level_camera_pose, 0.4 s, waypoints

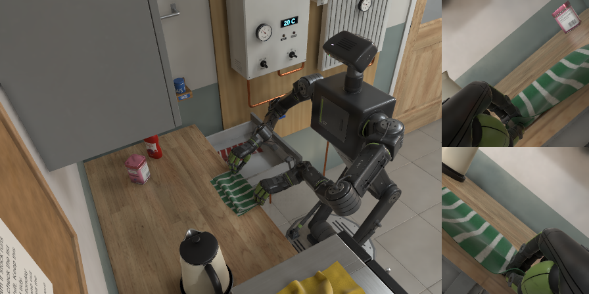R -29 1076 1161, -42 84 -34, -67 -54 -51, 0, tips 16 45 122, 20 56 125, 4 57 125, -12 52 122, -28 54 109. L 60 1076 981, -51 85 -14, 82 53 21, 0, tips 17 -46 121, 21 -59 126, 5 -55 124, -13 -52 122, -27 -54 110. Base. Camera 2002, -6 62 78, 100 9 0
R493769540458584466433446449000t500500500i500500500m500500500r500500500l500500500 L515769495449585486582553521000t500500500i500500500m500500500r500500500l500500500 B500500500

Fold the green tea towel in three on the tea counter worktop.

R492766540460586467433448446000t503521490i500486494m501493497 L514767495451586488584551520000t502482491i499517494m500506497 B501500500
